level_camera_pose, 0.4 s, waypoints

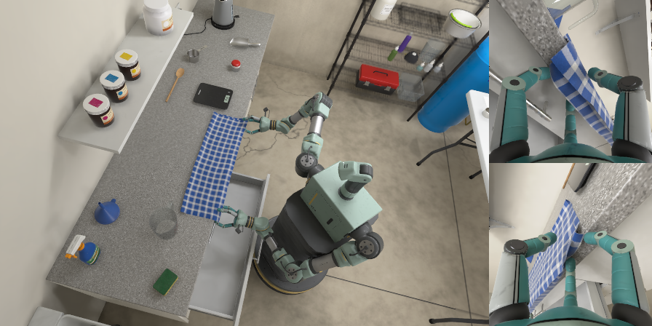R 156 1426 1111, -97 18 15, 17 98 -2, 50, tips 0 -33 147, 28 16 146, -28 17 147. L 21 1465 553, -97 -12 23, 12 -99 -2, 64, tips 0 39 147, 35 -21 147, -35 -20 147. Camera 2348, 9 86 50, 99 -10 0
R539856528403518515517598498050t500500500i500500500m500500500 L505866388403488523512401498064t500500500i500500500m500500500

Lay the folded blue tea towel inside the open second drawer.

R539856528403517515517598498050i501501501 L507864386403489523511401498000t500470489i464521482m537521482
